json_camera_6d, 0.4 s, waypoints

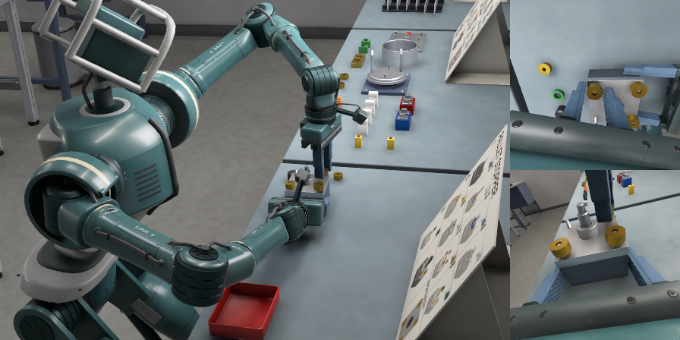R 109 68 1848, 24 -18 95, 97 5 -24, 84. L 150 -2 1871, 7 88 46, -47 44 -77, 28. Base. Camera 943, -7 -89 -46
{"right": {"position": [0.109, 0.068, 1.848], "rotation": [0.003, -0.982, -0.189, 0.970, 0.049, -0.239], "gripper": 0.084}, "left": {"position": [0.150, -0.002, 1.871], "rotation": [0.879, 0.167, -0.447, -0.473, 0.435, -0.766], "gripper": 0.028}, "base": [0.000, 0.000, 0.000]}

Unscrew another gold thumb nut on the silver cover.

{"right": {"position": [0.109, 0.068, 1.848], "rotation": [0.004, -0.982, -0.191, 0.969, 0.051, -0.243], "gripper": 0.074}, "left": {"position": [0.150, -0.002, 1.871], "rotation": [0.880, 0.165, -0.445, -0.470, 0.436, -0.768], "gripper": 0.000}, "base": [0.000, 0.000, 0.000]}
